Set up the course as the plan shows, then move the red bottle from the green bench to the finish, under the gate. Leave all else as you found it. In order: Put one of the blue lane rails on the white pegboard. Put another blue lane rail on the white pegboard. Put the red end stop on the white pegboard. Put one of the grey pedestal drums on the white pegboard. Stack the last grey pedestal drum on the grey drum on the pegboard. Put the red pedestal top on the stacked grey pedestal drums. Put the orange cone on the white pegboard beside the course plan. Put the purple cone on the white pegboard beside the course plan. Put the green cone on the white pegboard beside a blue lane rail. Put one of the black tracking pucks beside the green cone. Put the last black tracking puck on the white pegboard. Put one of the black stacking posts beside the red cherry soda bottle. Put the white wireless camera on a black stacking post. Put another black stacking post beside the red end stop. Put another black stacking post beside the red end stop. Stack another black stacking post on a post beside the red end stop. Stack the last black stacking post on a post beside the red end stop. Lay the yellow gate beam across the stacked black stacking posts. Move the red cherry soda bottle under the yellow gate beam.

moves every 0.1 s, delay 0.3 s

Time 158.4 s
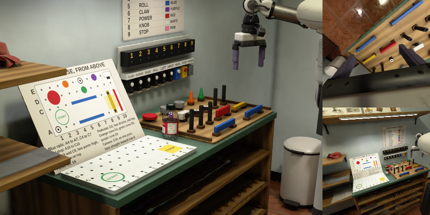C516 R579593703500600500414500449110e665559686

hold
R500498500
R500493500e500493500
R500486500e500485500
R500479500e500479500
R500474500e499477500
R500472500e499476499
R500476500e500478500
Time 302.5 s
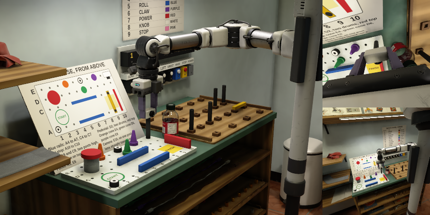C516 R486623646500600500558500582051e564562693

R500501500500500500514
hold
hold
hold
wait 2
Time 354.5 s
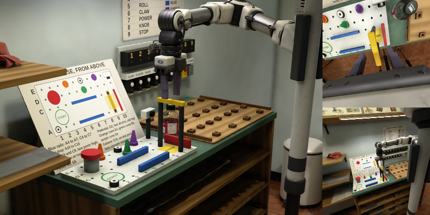C516 R505599622502600499556500583054e564541690

R497497524495485490500
R498498524496486490500
R497499524497486489500e493495494
R497500524498486489500e491487491
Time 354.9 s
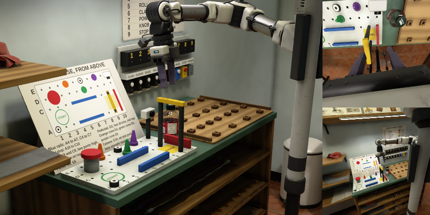C516 R504594632516598493539501592054e566543692

R497501525498486489500e491484490
R498504525498486489500e489487489
R498508525499486489500e488489488
R498513522500486489500e485491486
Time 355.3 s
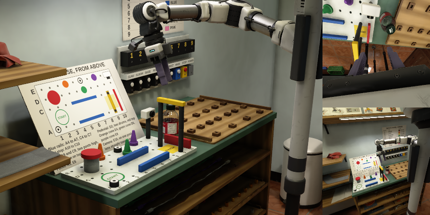C516 R502593641532594493520500598054e563542690

R498518520500486489500e483492484
R499523516500488491500e484493484
R499525510501493495500e489498489
R500521504e494503496
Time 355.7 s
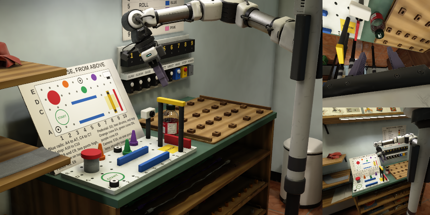C516 R501597651548588499500500600054e559537685

hold
R500503500
hold
hold
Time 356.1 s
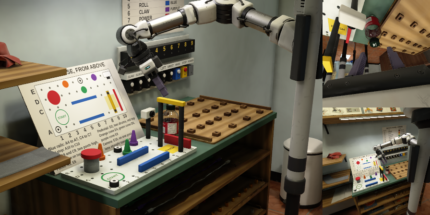C516 R501606655553585504492500600054e554537681

R502509499
R504518498
R507524498
R508524499
R509521499
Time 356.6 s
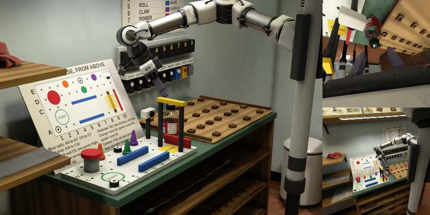C516 R501607654553585505492500600054e554537681

R507516500
R504508500
hold
R500500500
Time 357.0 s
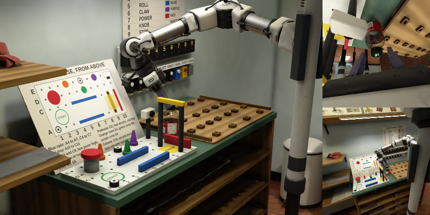C516 R504617654553585505492500600054e554542683

hold
R500500500499500500460
R500500500499500500460
R500500500500500500460
hold
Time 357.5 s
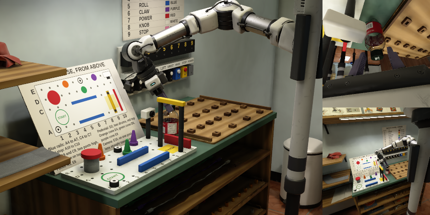C516 R505619654553585505492500600054e555543684

R500500500500500500460
R500500500500500500470
hold
hold
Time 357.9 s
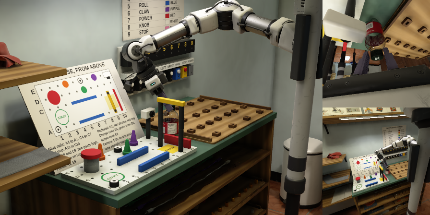C516 R505619654553585504492500600030e555543684

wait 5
R500488500
R501476499
R506464495500498500500
R514462488500496500500
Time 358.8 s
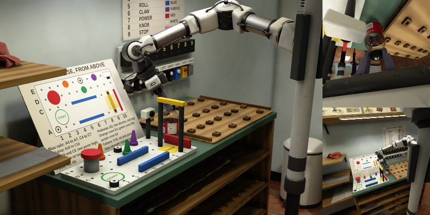C516 R505619654553585504492500600030e555543684

R525471478500493500500
R534485469500490499500
R539495465500487499500
R540498464499486500500
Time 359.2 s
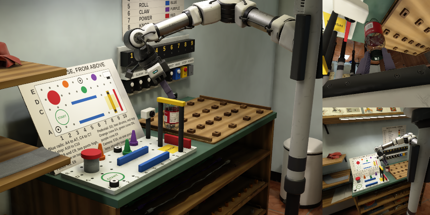C516 R508607652552585506489500599030e558535684

R540499464499486500500
R537500462500486499500e496490492
R529500457500486499500e485493484
R519500452499486499500e475497477
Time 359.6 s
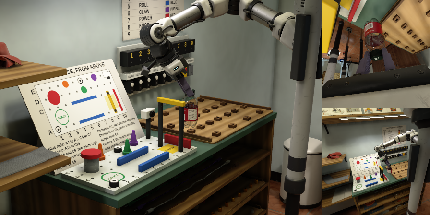C516 R523603639551585515472500596030e562529685

R502500450499486500500
R488501450500485500500
R476501452500486500500
R469501456500486500500
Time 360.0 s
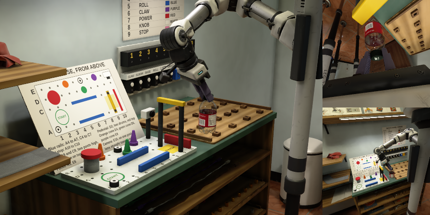C516 R535603622547585525454500589030e557526679

R462501463500486500500
R457501472500485500500
R452501491499486501500
R451501512499487501500
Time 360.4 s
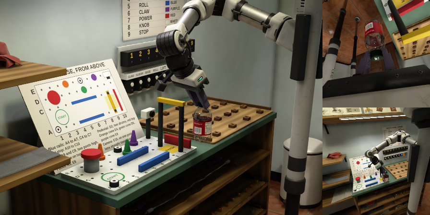C516 R527603602541585534437500577030e541529661

R453502527500489501500
R458505532500492501500
R471512525
R483517516
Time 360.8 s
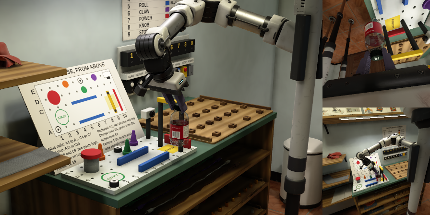C516 R509603597534585541423501564030e533533650

R493513508501499500500
hold
hold
hold
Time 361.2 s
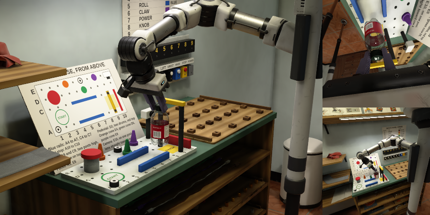C516 R496607606531585543419500558030e533537651

hold
R501507501
R502514503e500498499
R506515508e503492501
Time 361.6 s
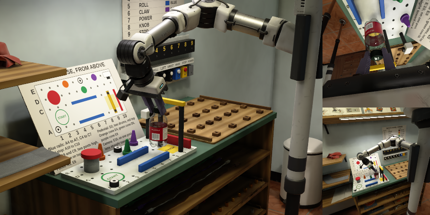C516 R496608607531585544418500557030e532538650

R508510511e505491506
R510506514e507495512
R511503515e508495514
R512501515
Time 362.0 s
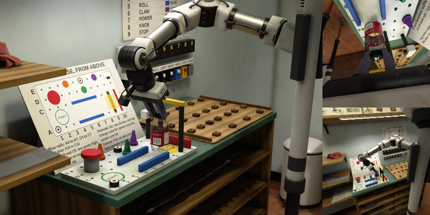C516 R497613609531584544418500557030e533536650

R512500515
R511500515
R509500513
R505500508
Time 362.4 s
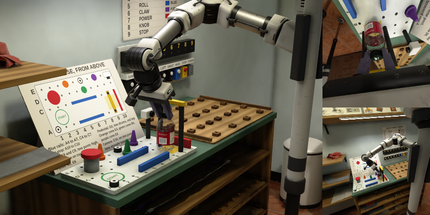C516 R502614615531585544418500557030e536534656

hold
hold
hold
R500501500
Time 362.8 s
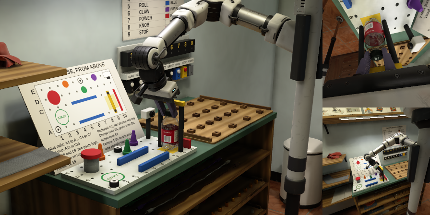C516 R505614619531585544418500557030e539533661

R500502500
R500504500
R500504500
R500503500
R500500500
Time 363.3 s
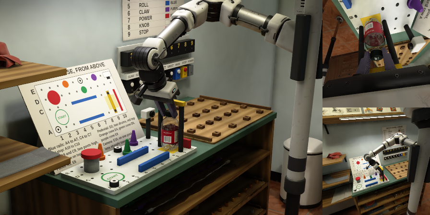C516 R505615619531585544418500557030e539533661

hold
hold
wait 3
R501500500500500500510
R501500500500500500507
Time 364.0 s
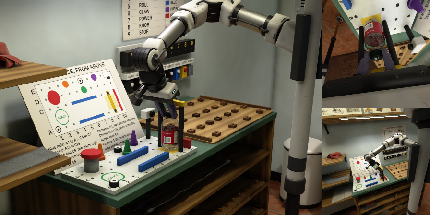C516 R505615619531585544418500557030e539533661

hold
hold
R498500498
R495499493
R491497488
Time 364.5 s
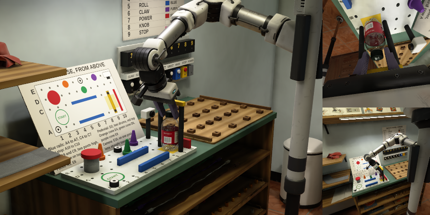C516 R505615619531585544418500557040e539533661

R487494483
R485492480
R485489479
R488490483
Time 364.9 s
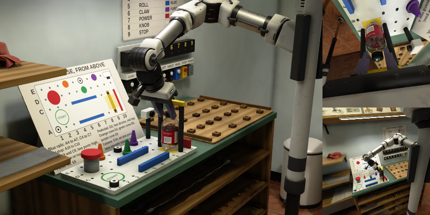C516 R502614616531585544418500558037e537534658

R493494490
hold
hold
hold
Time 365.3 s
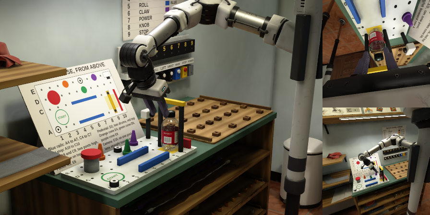C516 R497610608531585544418500557037e533534651

hold
R496485494500500500540
R491469488500500500540
R487458483500500500540
R487458483500500500540
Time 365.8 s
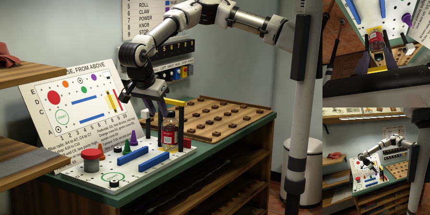C516 R497610608531585544418500557037e533534650

R489463485500500500535
R491471488
R495483494
hold
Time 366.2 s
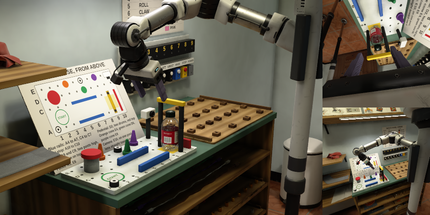C516 R492594601531585543418500557077e533529644

R500500500
hold
hold
hold
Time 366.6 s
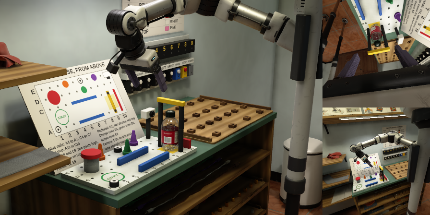C516 R490588599531585543418500557090e533527641

hold
hold
hold
hold
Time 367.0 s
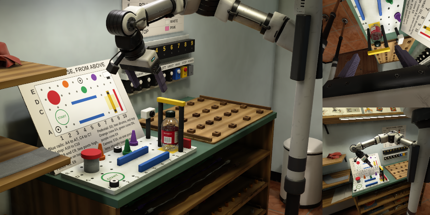C516 R490588599531585543418500557090e532527640

hold
hold
hold
hold
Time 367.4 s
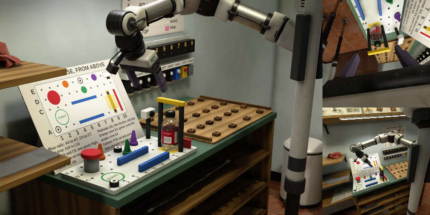C516 R490588599531585543418500557090e532527640

done
